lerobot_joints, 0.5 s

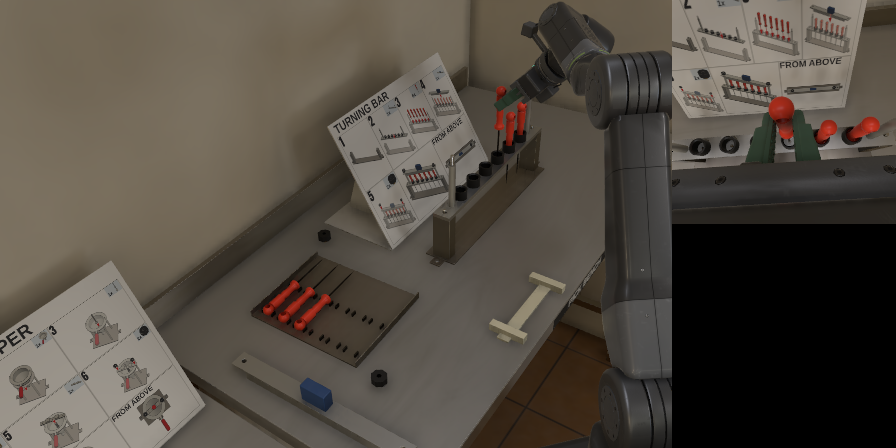R joints 12 45 44 38 65 119, 785 -81 261, 54 46 -71, 65 -76 -1, 16. Torso joints 405. Base. Camera -460 473 962, 80 -11 -59, -20 -98 -9
{"j1.pos": 12.2, "j2.pos": 44.8, "j3.pos": 44.3, "j4.pos": 38.1, "j5.pos": 65.4, "j6.pos": 119.3, "grip.pos": 14, "t1.pos": 405.0, "forward.pos": 0.0, "left.pos": 0.0, "turn_left.pos": 0.0}

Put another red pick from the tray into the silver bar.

{"j1.pos": 12.3, "j2.pos": 46.2, "j3.pos": 47.4, "j4.pos": 39.6, "j5.pos": 62.0, "j6.pos": 116.0, "grip.pos": 7, "t1.pos": 405.0, "forward.pos": -0.1, "left.pos": -0.1, "turn_left.pos": 0.0}
